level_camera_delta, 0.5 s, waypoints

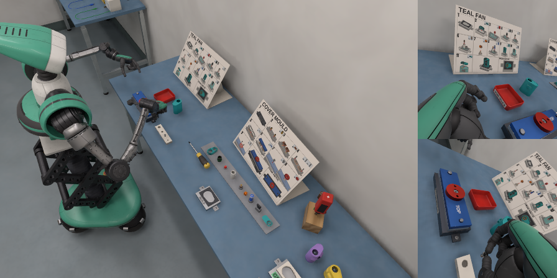R -264 1136 1084, 1 100 1, 22 -1 98, 0, tips 18 36 106, 19 55 108, 7 44 64, -10 43 57, -22 41 52. L -457 1115 1432, 36 58 -73, -90 0 -44, 51, tips 16 -1 125, 15 -92 126, 6 -43 74, -10 -40 66, -21 -39 59. Base. Camera 1237, 1 77 63, 100 -1 0

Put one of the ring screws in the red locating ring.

R433497608501500500500t501504499i500496499m500500501r500500501l501500501 L500500500500500500501t500500500m500500500r500500500l500500500 B500500500
